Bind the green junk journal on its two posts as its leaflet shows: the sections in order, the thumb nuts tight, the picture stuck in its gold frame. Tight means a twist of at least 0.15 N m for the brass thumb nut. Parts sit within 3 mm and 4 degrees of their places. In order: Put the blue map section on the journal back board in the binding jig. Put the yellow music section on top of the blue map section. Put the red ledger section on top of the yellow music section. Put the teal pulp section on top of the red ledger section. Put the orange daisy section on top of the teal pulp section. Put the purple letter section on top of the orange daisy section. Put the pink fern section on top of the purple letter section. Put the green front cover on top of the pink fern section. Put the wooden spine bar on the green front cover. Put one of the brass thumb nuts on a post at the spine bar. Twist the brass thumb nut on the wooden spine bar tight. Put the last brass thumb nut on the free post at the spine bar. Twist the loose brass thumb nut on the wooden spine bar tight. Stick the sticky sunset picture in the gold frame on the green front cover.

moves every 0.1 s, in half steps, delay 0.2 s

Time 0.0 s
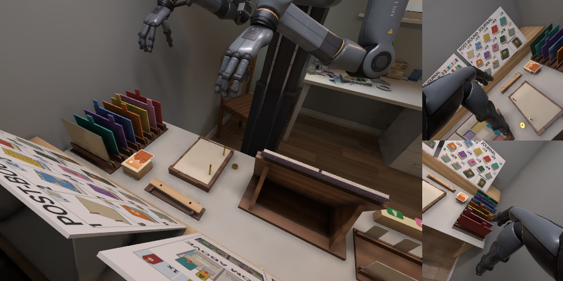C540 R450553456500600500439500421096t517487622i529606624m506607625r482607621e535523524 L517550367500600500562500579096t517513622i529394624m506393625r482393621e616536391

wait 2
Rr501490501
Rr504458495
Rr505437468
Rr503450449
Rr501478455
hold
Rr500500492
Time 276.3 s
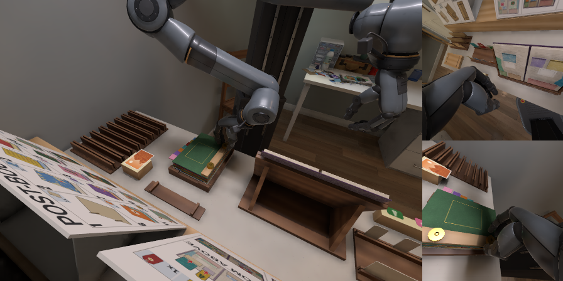C540 R518609375501600500436500577029t517524623i526569625m506570624r487540567e464517382 L594562350488590543458456580010t517467624i525440624m506439625r486439621e650533412

R502500500500490500500
hold
hold
Rt499502500i500497500m500498500
Rt499508500i500495500m500493500
R500502502t500504500m500491500
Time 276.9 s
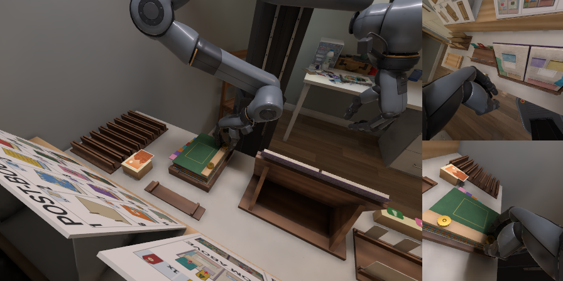C540 R518609375500600501424500564029t517524623i526569625m506569624r487540567e466518378 L594562350488590543458456580010t517467624i525440624m506439625r486439621e650533412

Rt500504500i500495500m500496500
Rt500499500i500495500m500496500
Rt500502500i500499500m500499500
Rt501506498i500499499m500498499r500500498
Rt501510498i500498499m500497499r500500497
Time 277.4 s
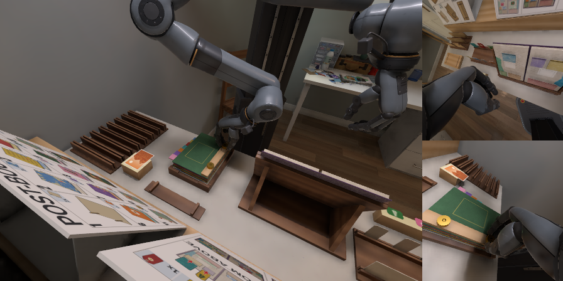C540 R518609375500600501424500565017t517528624i525562625m506562625r487540567e466518378 L594562350488590543458456580010t517467624i525440624m506439625r486439621e650533412

Rt501507498i500499499m500498499r500500497
R498498500500506500500t500507499i500498500m500497499r500500497
R498498500500516500500r500500497
R498500500500530500500m500496499r500500497
R498500500500544500500t501508498i500497499m500495499r500500497
R498500502500560500500t502509498i500496499r500500497
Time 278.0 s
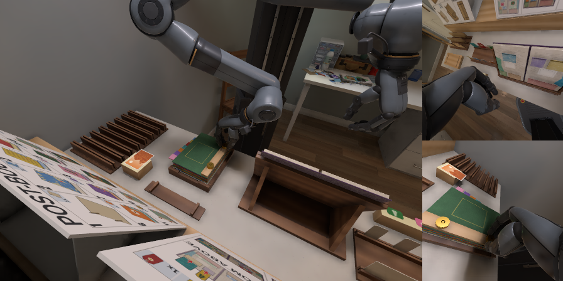C540 R518609375500600501427500569015t516530624i525562624m506562624r487540562e466518379 L594562349488590543458456580010t517467624i525440624m506439625r486439621e650533412

R500500502500574500500t502511497m500495498
R500500502500586500500m500495498r500501498e475490548
R500500502500594500500e472486556
R500500504500596500500t502511497i500496499r500501499e470482560
R500500504500596500500r500501499
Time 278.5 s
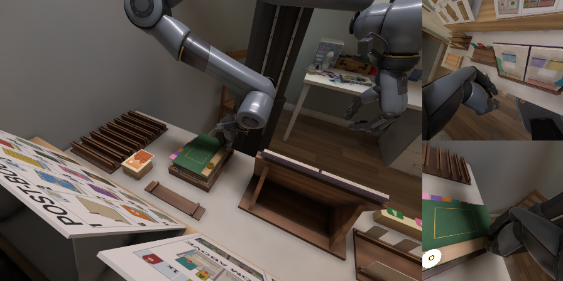C540 R518609375500600500479500598014t516530623i525561624m506561625r487541558e461516387 L594562349488590543458456580010t517467624i525440624m506439625r486439621e650533412

R500500504500596498500
R500500504500596498500
R500500504500596500500
R500500504500596500500e492474587
R502500504498596500500e503476596
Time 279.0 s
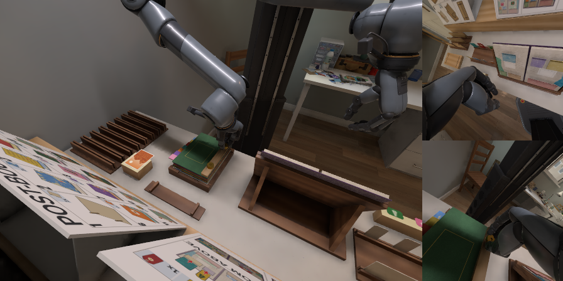C540 R519609376500600500565499576014t516530623i525561624m506561625r487542557e454510404 L594562349488589543458456580010t517467624i525440624m506439625r486439621e650534412

R502500504498596500500e515480601
R502500502498596500500e532486610
R504500502498596500500e559494622
R504500502498590500500e587504626
R504500502498582500500e611508621
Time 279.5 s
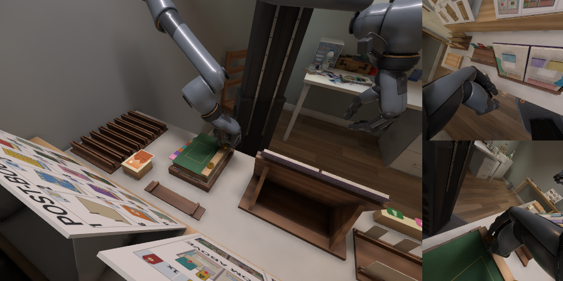C540 R519609376500600501600500496014t516531623i525561625m506561625r487542557e456504430 L594562349488589543458456580010t517467624i525440624m506439625r486439621e650533412

R504500502498568500500e615508598
R502500500500552502500e607506571
R502500500500536502500
R502500500498522500500
R502500500498510500500
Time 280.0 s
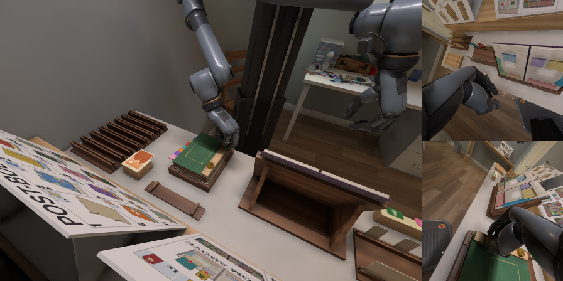C540 R519609376501600500574500433014t516531623i525561625m506561625r487542557e482506457 L594562350488590543458456580010t517467624i525440624m506439625r486439621e650533412

hold
hold
Rt503510497i500495498m500494497r500501500
hold
hold
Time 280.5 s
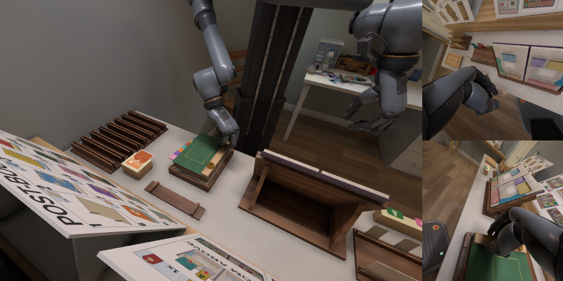C540 R519609376500600500567499426014t516531623i525561625m506561625r487542557e489506460 L594562350488590543458456580010t517467624i525440624m506439625r486439621e650533412

R500500500500488500500t501505499i500498499m500497499
R502498500500474500500t499500500i500500501m500500501r500499500
R502498500500450500500t499499500i500501500m500501500
R502500502500428500500t499499500i500502500m500502500e369492403
R498500500500410500500t500499500i500503500m500503500e368488367
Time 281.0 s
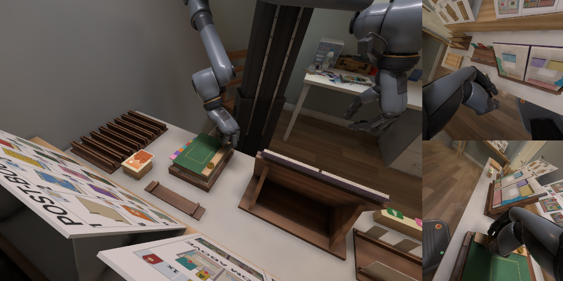C540 R519609376500600500574500432015t517530623i525562624m506561625r486543557e483506457 L594562350488590543458456580010t517467624i525440624m506439625r486439621e650533412

R496500498502398500500t500498500i500503500m500503500e391490349
R494500496502392500500t500495500i501505500m500506500r500499504e428498353
R496500498502390498500r500499505e461512370
R498498498502390498500t500498500i500504500r500500506
R500500500502392500500r500499506
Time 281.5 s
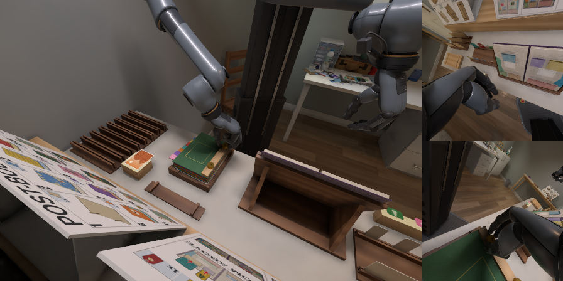C540 R519609376499600499599501511023t517526624i525565624m506566625r487542557e454504424 L594562350488590543458456580010t517467624i525440624m506439625r486439621e650533412

R500500498502392500500t500501500
R502500498502390500500r500499503
R502498496500390500500
R504498496500392500500
R504500496500392500500
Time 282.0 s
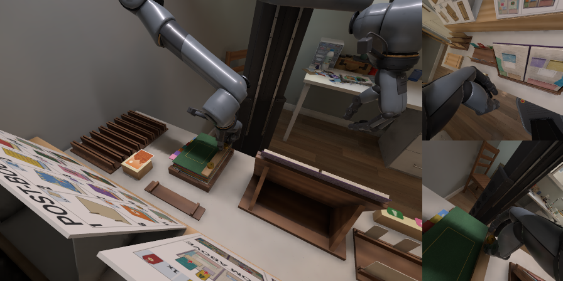C540 R518609376501600500543500591029t517524624i526569624m506569625r487540566e455511397 L594562350488590543458456580010t517467624i525440624m506439625r486439621e650534412

R504500498500392502500
R504500500500402502500e535520459
R504500498500416500500
R504500500500440500500
R502500500498464500500
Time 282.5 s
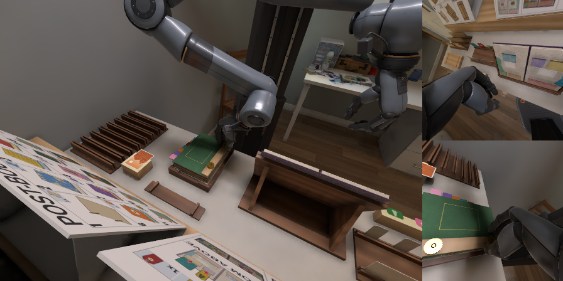C540 R518609375500600501448500585028t517524624i526569624m506569625r487540566e464517381 L594562349488590543458456580010t517467624i525440624m506439625r486439621e650533412

R502500500500482500500
R502500500500494500500
hold
hold
hold
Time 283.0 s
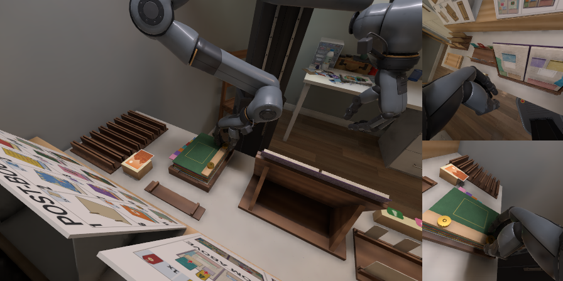C540 R518609375500600501423500564028t517524624i526569624m506569625r487540566e466517378 L594562350488590543458456580010t517467624i525440624m506439625r486439621e650533412

Rt500503500i500498500m500497500
Rt500506500i499492500m500494500
R500500498i499493500
Rt500505500m500494500
Rt500501500i500501500m500499500
Rt501505498i500499499m500498498r500500499
R500500500t501509497i500497499m500496497r500500497
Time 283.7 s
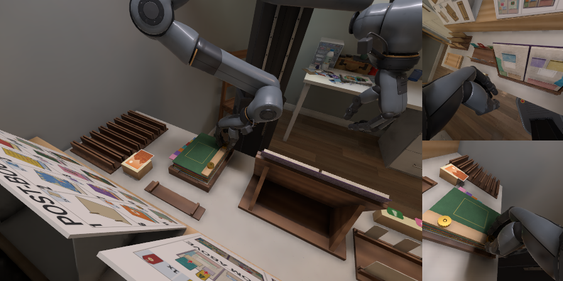C540 R518609375500600500424500565017t517529624i525562624m506563625r487540566e466517378 L594562350488590543458456580010t517467624i525440624m506439625r486439621e650533412

hold
R500500500500502500500t501506499m500496499r500500497
R500498500500506500500r500500497
R500498500500514500500r500500497
R500500500500530500500m500495499r500500497
R500500502500544500500
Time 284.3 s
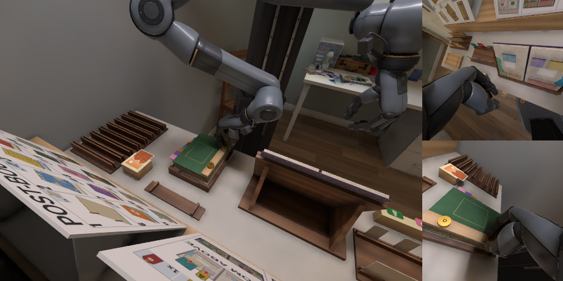C540 R519609375500600500425500566015t517531623i525561624m506563625r487540562e466517378 L594562350488590543458456580010t517467624i525440624m506439625r486439621e650533412

R498500502500560500500m500495498r500501498
R500500502500574500500
R498500502500586500500t500507498i500497499r500501498
R498500502500594498500t500508498r500501499e470484554
R500500502500596498500t501509497i500496499m500495498r500501499e470482560
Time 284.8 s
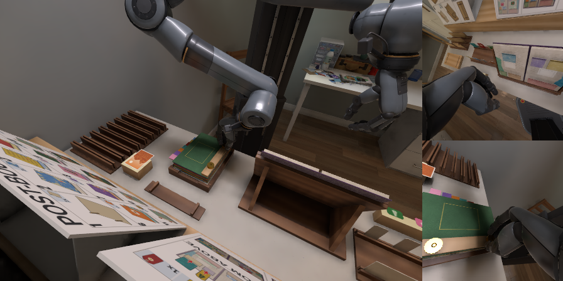C540 R518609375500600500463500593015t517531623i525561624m506562625r487541559e463516383 L594562349488590543458456580010t517467624i525440624m506439625r486439621e650533412

R500500504500596500500r500501499e472478562
R502498504500594500500r500501499e475474566
R502498502500594498500t501509498e477472572
R502500502500596498500
R502500502500596500500
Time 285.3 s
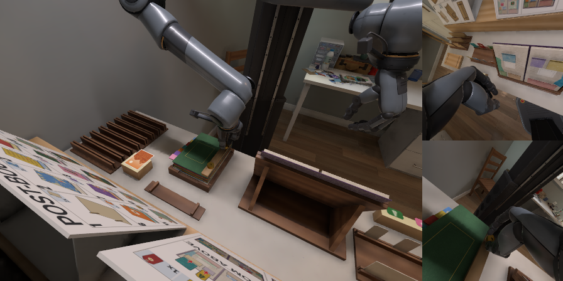C540 R518609376500600500550500587014t517531623i525561624m506562624r486542557e455511399 L594562349488590543458456580010t517467624i525440624m506439625r486439621e650533412

R502498502500594500500
R502500502498594500500e511480597
R504500500498596500500e530488614
R504498500498594500500e557498626
R504500500498588500500e585508630
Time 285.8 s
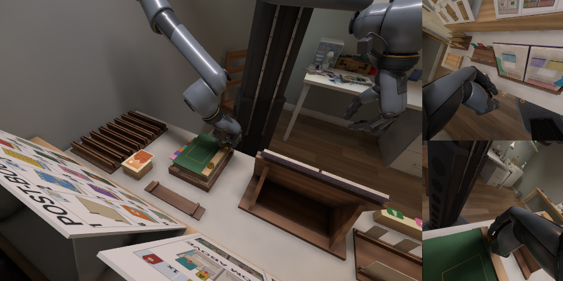C540 R519609376500600501599500514014t516531623i525561624m506562624r486543556e453504422 L594562350488590543458456580010t517467624i525440624m506439625r486439621e650533412

R504500500498580500500e611512625
R502500500498566502500e615510602
R502500500498552502500
R502500500498536502500
R502500500500522502500t501508498
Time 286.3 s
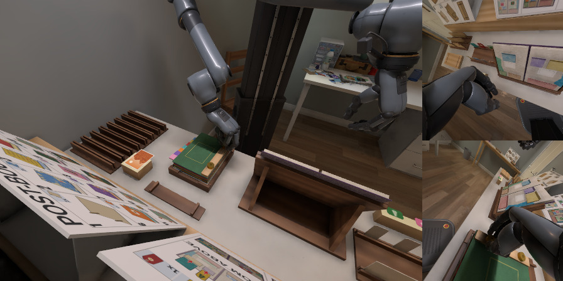C540 R519609376501600500580499440014t516532623i525561624m506562624r486543556e475505453 L594562350488590543458456580010t517467624i525440624m506439625r486439621e650534412

Rt501506498m500496499
R500500500500502500500t501505499i500497499
hold
hold
R500500500500488500500t501503499i500499499m500498499
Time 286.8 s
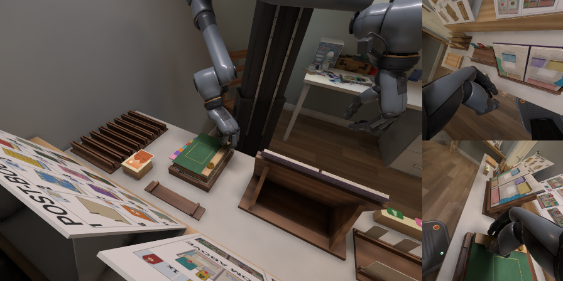C540 R519609376500600500567500425014t516531623i525561624m506562625r486543556e488506460 L594562350488590543458456580010t517467624i525440624m506439625r486439621e650534412

R500500500500472500500t500501500i500500501m500501500
R502500500500450500500t500499500i500501500
R502500500500428498500t500499500i500502500m500502500e371490399
R500500500500410498500t500498500i500503500m500502500e366484359
R496500498500398500500t500498500i500503500m500503500e389486341
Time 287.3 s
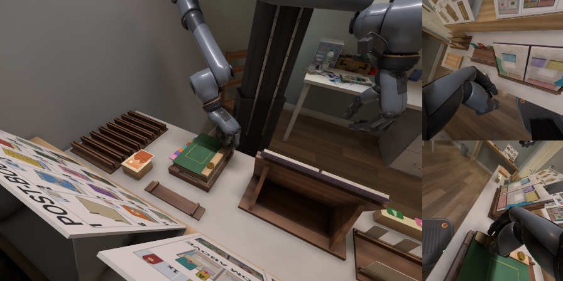C540 R520609376500600500585500447017t517529624i525562624m506564625r486543556e475505453 L594562350488590543458456580010t517467624i525440624m506439625r486439621e650534412

R494500496500392500500t499496499i500505500m500505500r500499504e429496349
R496498498502390500500t499496500r500499505e465510368
R498498500502390500500t500498500r500499505e490520386
R500498500502392500500i500502501r500499505e509530401
R500498498502392500500r500499505
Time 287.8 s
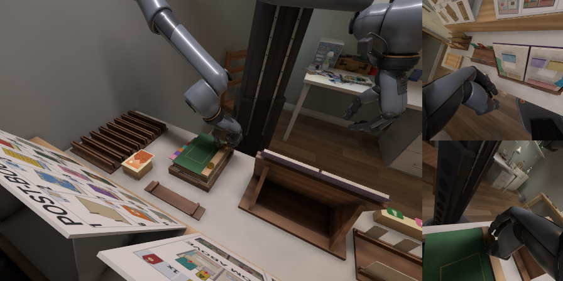C540 R519609376500600499592501540028t516524623i525568624m506569625r487542561e451504416 L594562349488590543458456580010t517467624i525440624m506439625r486439621e650534412

R502500498502390500500
R502500498502390500500
R502500498502390500500r500500501
R502500498500390500500
R504500498500392500500
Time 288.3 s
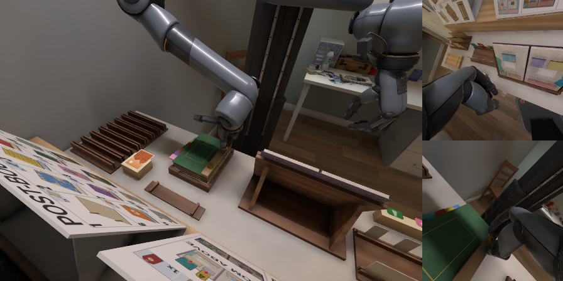C540 R518609376501600500514500599028t517525624i526569625m506569625r487541566e456511392 L594562349488590543458456580010t517467624i525440624m506439625r486439621e650533412

R504500498500402502500
R504500498498416502500
R504500500498440500500
R504500500500464500500
R502500500500482500500
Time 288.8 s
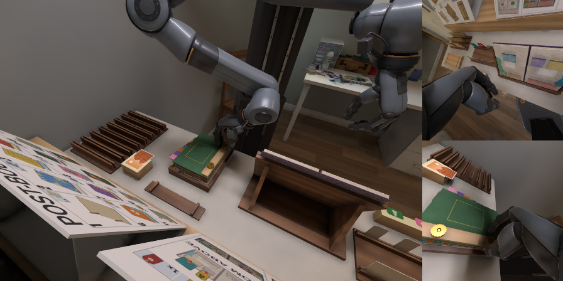C540 R518609375500600500432500573028t517525624i526569625m506569625r487540567e465516378 L594562350488590543458456580010t517467624i525440624m506439625r486439621e650533412

hold
hold
Rt500503500i500496500m500497500
R502500500t500505500i499493500m500494500
Ri499493500
Rt500504500i499494500m500494500
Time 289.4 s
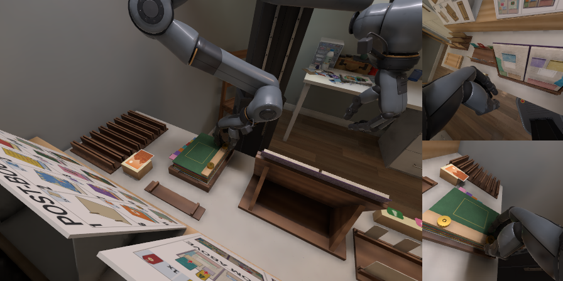C540 R518609375500600500423500564027t517525624i525568625m506569625r487540567e466517376 L594562350488590543458456580010t517467624i525440624m506439625r486439621e650533412

Rt500501500i500498500m500499500
Rt501504499i500497499m500498499r500500499
Rt501508498i500496498m500497498r500500497
Rt501510497i500495498m500496498
R500500500500502500500t500506498i500497499m500498499r500500497
R500500500500508500500t500507498i500496499m500497499r500500497e497502510
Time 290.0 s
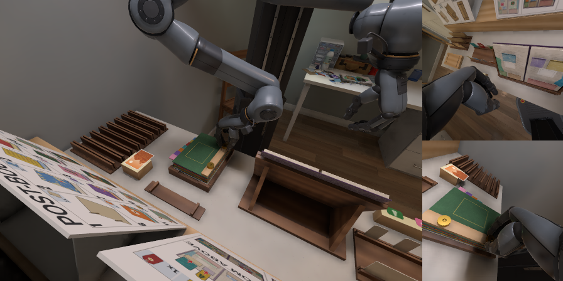C540 R519609375500600500424500564016t517529624i525561625m506563625r487541566e466517376 L594562350488590543458456580010t517467624i525440624m506439625r486439621e650533412

R498498500500516500500r500500497
R498498502500528500500t501506499r500500497
R498498502500542500500
R498500500500560500500t502507499r500501497
R500500500500576500500
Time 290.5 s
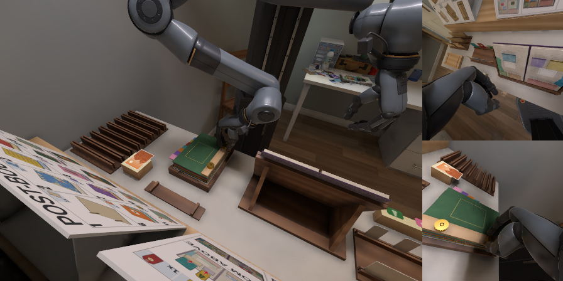C540 R518609375500600500432500573015t516530623i525560625m506562624r487541560e465517378 L594562350488590543458456580010t517467624i525440624m506439625r486439621e650533412

R500500502502586500500t502508498i500496499m500496499r500501498
R498500502500592500500t502509498i500495499r500501499
R500500502500596500500t502510497m500495498r500501499
R500500502500596498500e470478564
R500500502500596498500i500494498
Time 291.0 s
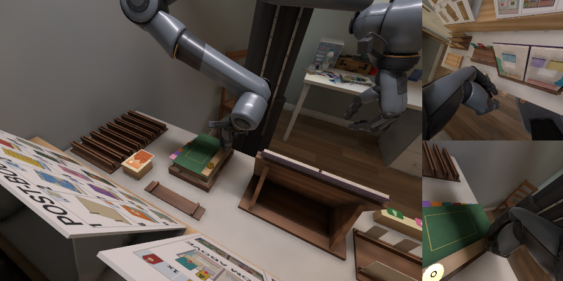C540 R518609375500600500497500600014t516530623i525560625m506562624r487542557e459514387 L594562349488590543458456580010t517467624i525440624m506439625r486439621e650533412

R502500502500596500500
R502500502500596500500
R502500500498596500500
R502500500498596500500
R502500500498596498500e509480600
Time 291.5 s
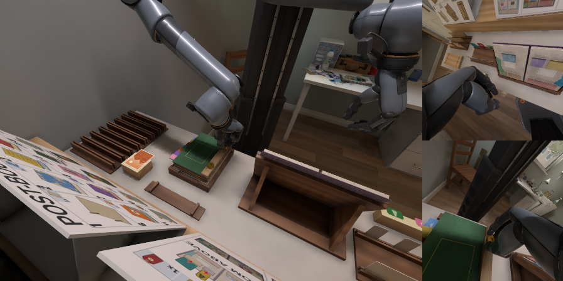C540 R519609376500600501577500563014t516530623i525560625m506561624r486543557e452507405 L594562350488590543458456580010t517467624i525440624m506439625r486439621e650533412

R502500500498596498500e528490614
R504500500498594500500e555502628
R504500500498588500500e584510637
R504498498498582500500
R502498498498568502500
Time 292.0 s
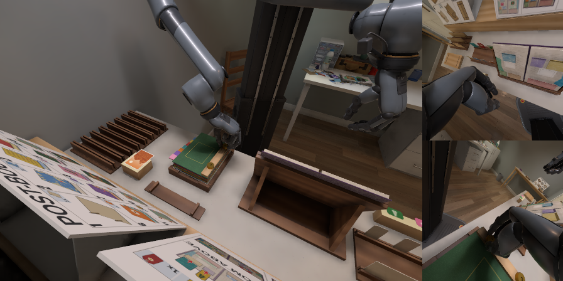C540 R519609376501600501598499478014t517531623i525560625m506561624r486543557e457503433 L594562350488590543458456579010t517467624i525440624m506439625r486439621e650533412

R502500500498552502500
R502500500500536502500
R502500500500522502500
hold
R500500500498502500500
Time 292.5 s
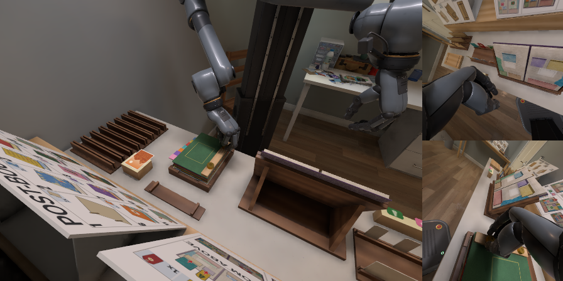C540 R520609376500600500570500429014t516531623i525560625m506561624r486543557e483506458 L595562350488590543458456580010t517467624i525440624m506439625r486439621e650533412

hold
R500500500500500500500
R500500500500498500500t501507498i500496498m500497499
R500498500500488500500t500502500i500499500m500499500
R500498500500474500500t500499500i500501500m500501500
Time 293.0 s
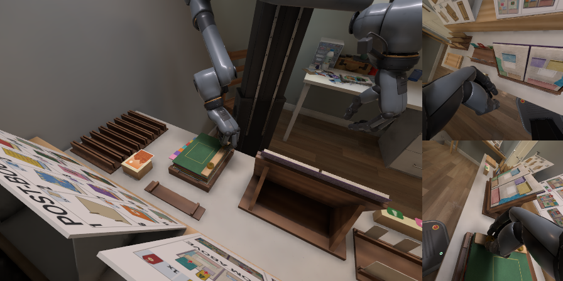C540 R520609375500600500567500426014t517531623i525560625m506561624r486543557e486506459 L594562350488590543458456580010t517467624i525440624m506439625r486439621e650533412

R502500500500452500500t500499500i500501500m500501500
R502500502500428498500t500498500i500502500m500502500e370488393
R498500500500408498500t500498500i500503500m500502500e365482351
R496500498502398500500t500495500i501507500m500505500r500499502e390482333
R494500496502392502500t500495500m500505500r500499505e431492344
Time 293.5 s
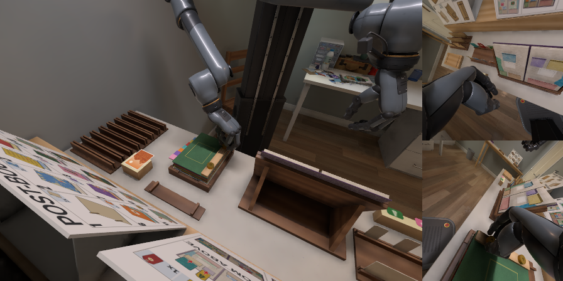C540 R520609376500600499589499454018t517528623i525562625m506563624r486543557e466504445 L594562350488590543458456580010t517467624i525440624m506439625r486439621e650533412

R496498498502390500500t500497500r500499505e469508368
R498498500502390498500t500501500i500502500r500499506e494522390
R500500502502392500500r500499505
R500500500502392500500t500501500r500499504
R500498498502390500500
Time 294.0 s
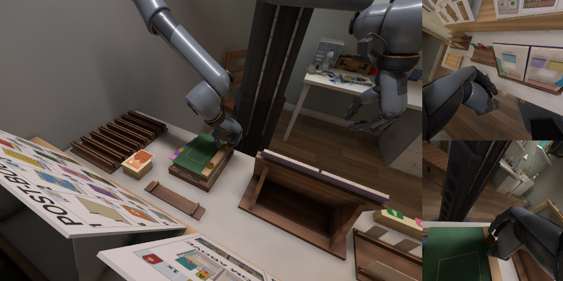C540 R519609376500600499587500549029t517523623i525569625m506569624r487541562e451504408 L594562349488590543458456580010t517467624i525440624m506439625r486439621e650533412

R500498496502390500500
R502500496500390500500
R504500496500390500500
R504498498500392502500
R504498500500402502500
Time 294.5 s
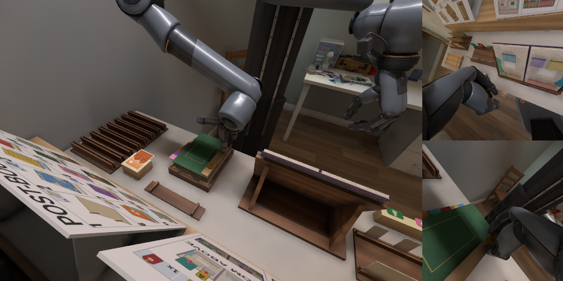C540 R518609376501600500503500600028t517524623i526569625m506569624r487540566e458512387 L594562349488590543458456580010t517467624i525440624m506439625r486439621e650533412

R504500500500416500500
R504500498500440500500
R504500498498464500500
R502500500498482500500
hold
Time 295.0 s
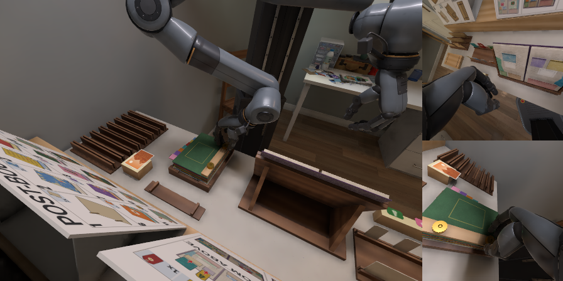C540 R518609375501600501429500570028t517524623i526569625m506569624r487540566e466516376 L594562350488590543458456580010t517467624i525440624m506439625r486439621e650533412

hold
hold
Rt500505500i500495500m500495500
hold
Ri500495500m500495500
Rt500504500i499495500m500495500
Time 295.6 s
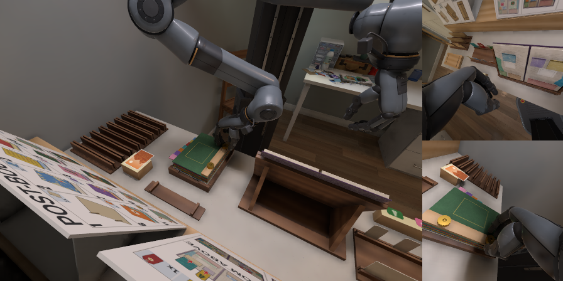C540 R518609375500600500423500564026t517525623i525568625m506568624r487540566e466516375 L594562350488590543458456580010t517467624i525440624m506439625r486439621e650533412

Rt500499500i500499500m500499500
Rt500503499i500499499m500499499
Rt501508498i500498499m500498498r500500497
Ri500497499m500497499
R500500500500504500500t501508498i500497499m500496499r500500497
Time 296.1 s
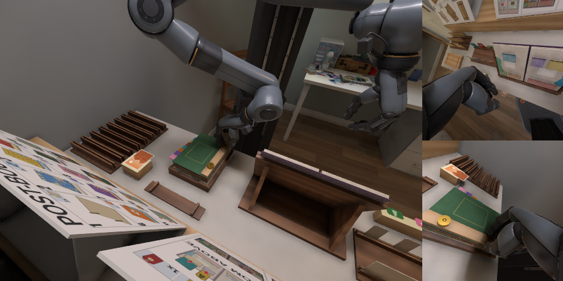C540 R519609375501600500424500564017t517529623i525562624m506563624r487540566e466516375 L594562350488590543458456580010t517467624i525440624m506439625r486439621e650533412

R500500500502510500500t500506498m500497499r500500497
R498500500502522500500t500506499r500500497
R498500500500536500500r500500497e489500521
R498500502500552500500t501506499i500498500r500500497
R498500502500568500500
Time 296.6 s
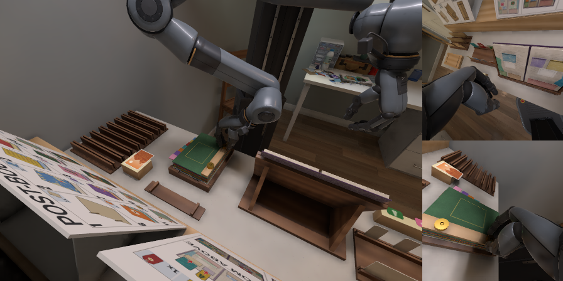C540 R519609375501600501432500573015t516530623i525561624m506562624r487540561e466516375 L594562350488590543458456580010t517467624i525440624m506439625r486439621e650533412

R498500502500582500500
R498500504500590500500t502508498i500497499m500496499r500501499
R498500504500594500500t502509498i500496499
R500500504502596500500r500501499
R500500504502596500500t502510497i500496499m500495498r500501499
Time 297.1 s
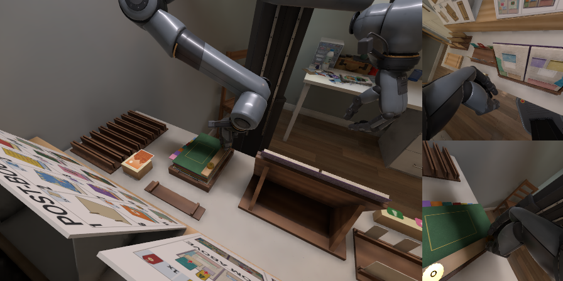C540 R518609375500600500497500600014t516531623i525561624m506562624r487541558e460514385 L594562349488590543458456580010t517467624i525440624m506439625r486439621e650533412

R500500504500596500500r500501499
R500500504498596500500e475472578
R500500504498596498500
R500500502500596498500
R502500502500596500500
